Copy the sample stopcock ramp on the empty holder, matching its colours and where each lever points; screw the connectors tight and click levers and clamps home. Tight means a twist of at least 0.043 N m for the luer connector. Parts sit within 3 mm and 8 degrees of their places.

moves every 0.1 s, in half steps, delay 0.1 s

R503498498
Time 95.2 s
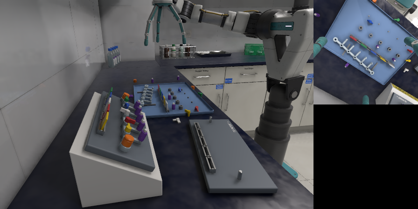C523 R507517474500600500523500403175t500404700i583548700m417548700e540483547

hold
R503500498
Re502498503
hold
Re507486508
Re508484510
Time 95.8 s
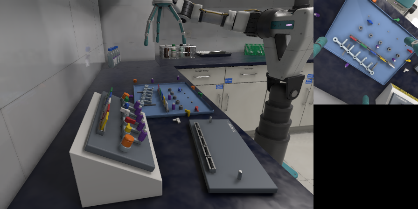C523 R507517474500600500523500403175t500404700i583548700m417548700e541482547

Re509480509
Re509478509
R502500499e510476510
Re510474510
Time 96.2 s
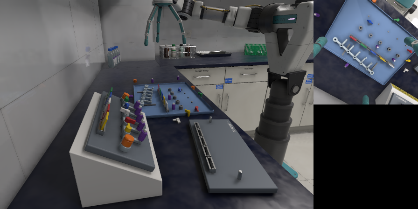C523 R507517474500600500524500403175t500404700i583548700m417548700e542478548

hold
Re508476510
Re508476510
Re510466510
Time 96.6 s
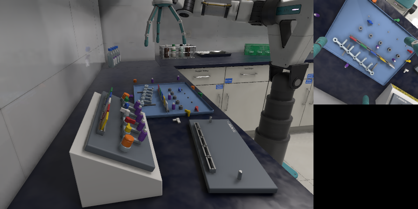C523 R507518474501600500523500403175t500404700i583548700m417548700e543474549

Re509466509
Re509466511
R503498498e508470510
Re508470510
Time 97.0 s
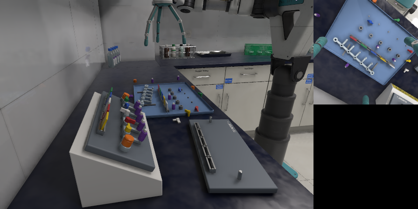C523 R507518474500600500523500403175t500404700i583548700m417548700e544469551

R503496498e508468510
Re507466508
hold
Re505476509
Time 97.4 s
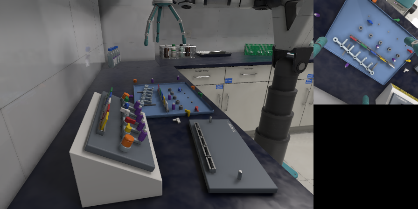C523 R507517474500600500523500403175t500404700i583548700m417548700e545463552

Re504482507
Re503484505
R503496498
hold
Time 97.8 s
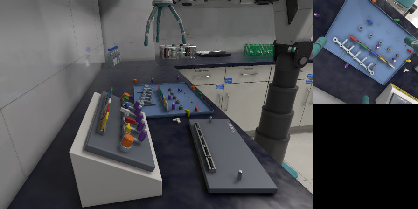C523 R507518474500600500523500403175t500404700i583548700m417548700e546461552

hold
hold
R492516493500494500500t500502500i498499500m502499500
R480538488500488500500t500508500i493496500m507496500
R462570480500480500500t500512500i490494500m510494500
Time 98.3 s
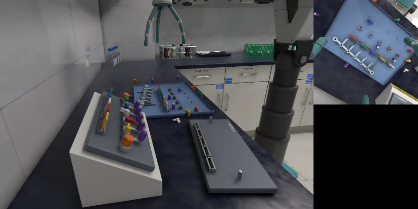C523 R506520473500600500526500403172t500407700i580546700m420546700e545461551

R449594474501472502500t500511500i490495500m510495500
R437614469501466502500t500511500i491495500m509495500
R431626467501464502500t500511500i491495500m509495500
R431630467499462503500t500511500i491494500m509494500
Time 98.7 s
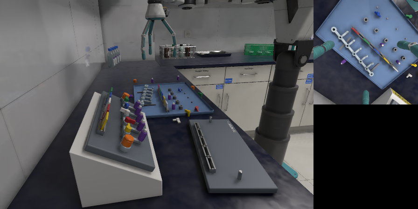C523 R497536469501600500541500409141t500424700i567539700m433539700e543468544

R434628468499464503500t500511500i491494500m509494500
R442614473499468503500t500511500i490494500m509494500
R451600477499474503500t500511500i490495500m510495500
R465582483499480503500t500511500i490495500m510495500
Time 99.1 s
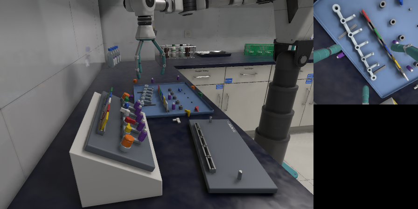C523 R487555465501600500556499417112t500439700i554531700m445531700e542476534

R478568489t500511500i490494500m510495500
R489542492499492503500t500511500i490494500m510494500
R496522497t500510500i490494500m510494500
Rt500508499i490494499m510494499
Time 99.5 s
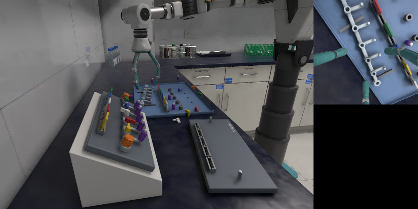C523 R483563463500600500561500421082t500453700i541524700m458524700e543480530

R503500498501500502500t500501500i499499500m501499500
R503498498t500504499i495497499m505497499
Rt500499500i501501500m499501500
hold
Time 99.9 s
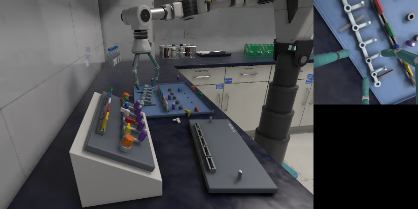C523 R483564463500600500561500421072t500457699i536521699m463521699e543480530

Rt500498501
hold
hold
R503496498
R505494497
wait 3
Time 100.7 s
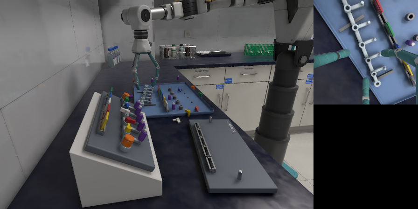C523 R484563463500600500561500421075t500456700i538522699m462522699e543480530

hold
R508490510499506507500
R513484520500514516500
R519480535498522526500
R524482544497526531500
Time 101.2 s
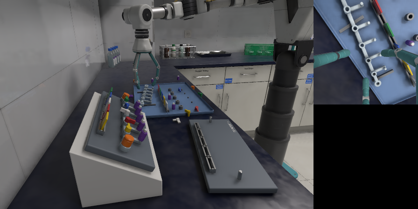C523 R484562465495600500558503418075t500456700i538522699m462522699e543479536

R523496537497522527500
R518508524497514520500
R511512512499508510500
hold
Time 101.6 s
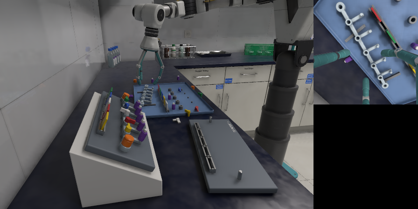C523 R486562470481598500548509413075t500456700i538522699m462522699e545479547

hold
hold
hold
hold
R502516499
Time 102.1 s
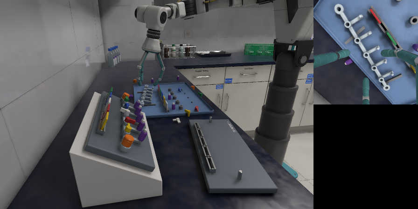C523 R486563471480598500547509412075t500456700i538522699m462522699e546479547

R502534499
R500554500
R499560498498500501500
R500560500
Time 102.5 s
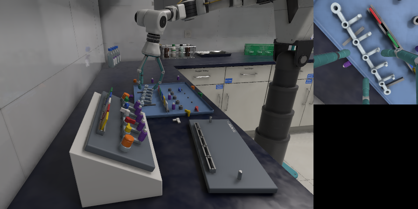C523 R486570471481598500547509412075t500456700i538522699m462522699e546482546

R502552499
R502536499
hold
R503508498
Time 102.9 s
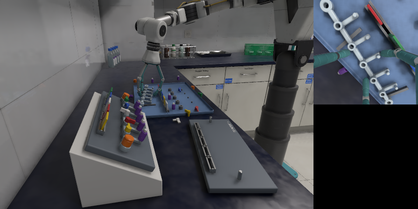C523 R485576471480598499547509412074t500456700i536521699m462522699e546486545

Ri502501500
Ri503501501
Rt500506500i497498501m505497501
Rt500512499m509494500
Rt500506499i496498500m509495500
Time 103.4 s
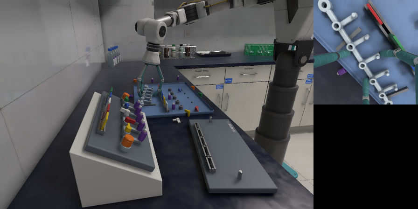C523 R486576471481598499547508412068t500459700i535520699m465521700e546486545

Rt500501500i499500500m505497500
R500492500t500503499i495497499m503499499
R502478499t500508499i490494499m508496498e498482505
R502462499t500512498i485491497m514493496e498476508
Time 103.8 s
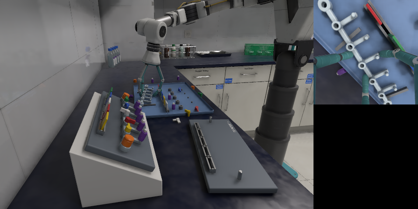C523 R486576471481598499547508412060t500465699i534520699m470517699e546485545

R502452499i484491497
R503456498t500509499i480489496m513497498
Ri483489497m510501499
Rm511502499
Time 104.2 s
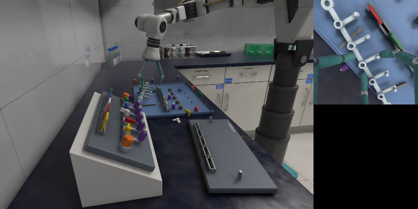C523 R486571471480598499547509412052t500470699i533520700m474511698e546482546

R502492499t500506499i484489497m510503499
Rt500503499i485490497m508503499
Rt500502499i487491497m506504499
Rt500501500i488492498m504504500
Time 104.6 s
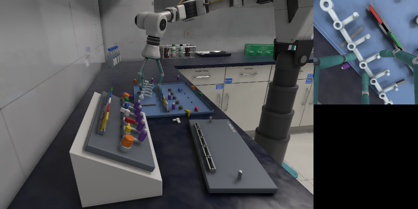C523 R486570471480598499547509412052t500470699i535520700m475513699e546481546

R502480499t500504499i486492497m505498498
R502454499t500507499i482490497m509496498
R503416498t500507498i482490496m509496497
R503386498m510498498
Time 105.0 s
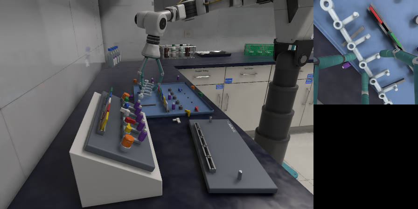C523 R485566471480598499547509412052t500471699i534520700m475511698e546479547

R503374498t500505499i485490497m509500499
R503386498i486490497m507502499
R503414498t500504499
R503448498t500503499i487491497m506503499
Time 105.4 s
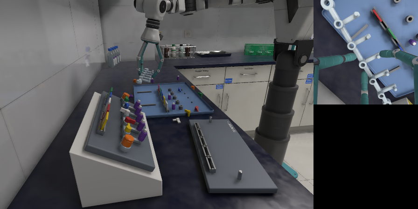C523 R486549471480598499547509412051t500471698i535520700m475511698e545472549

Rm506503499
Ri486490497m507503499
Rt500506499i483489496m510501498
Ri482488496
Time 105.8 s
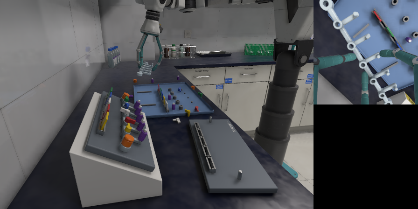C523 R486545471480598499547509412051t500471698i535520700m476512698e545470549

Rt500507499i482489496
Rt500506499 B501503501
B502511505
Rt500504499i484490497m508502499 B504522511
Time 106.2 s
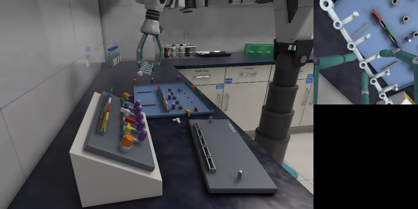C523 R486544469480598499547508412051t500472698i535520700m476512698e544470546

Ri485490497m507503499 B506535517
Rt500503499i486490497 B508546523
Rt500503500 B509555527
Rt500504500i484492497m506498499 B510561530
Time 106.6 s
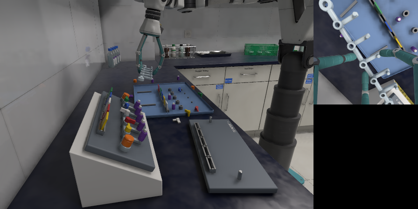C523 R488545441480598498553508415051t500471698i536519700m476512698e541470520

Rt500506499i481491496m508497498 B511565532
Ri482491496m507498498 B511567534
Rt500504499i486491497m506501499 B511566534
Rt500501500i489491498m504503500 B511564532
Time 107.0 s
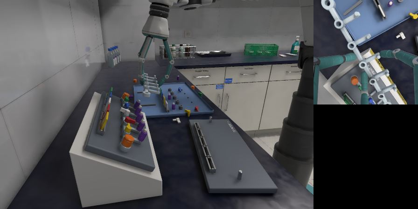C523 R494544396481598496560509421051t500471698i534521700m475511698e540470482

Ri490492498m503504500 B510559530
Rt500501500 B509552527
Ri490493498m504503499 B508543522
Rt500502499m505502499 B506533516
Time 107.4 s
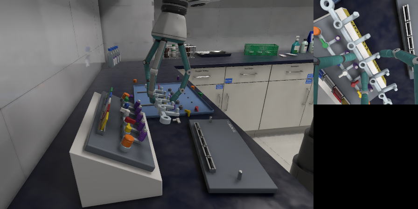C523 R503544362481598495566509426052t500470699i535520700m475511698e541470452

Rt500503499i489492498 B504521511
Rt500505499i487491498m507501499
R500498509497500499500t500507499i483490497m510500499
Ri482489496m510499498
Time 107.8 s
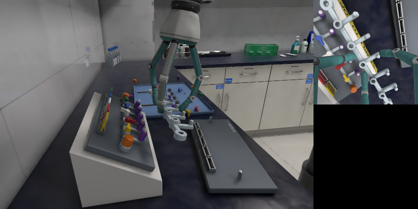C523 R505544353481598495568509427051t500471698i536520700m476511698e542470446

Ri483489497m508500499
R504496495t500503499i486491497m505502499
Rt500501500i489492498m503503500
Rt500499500i491493498m501504500
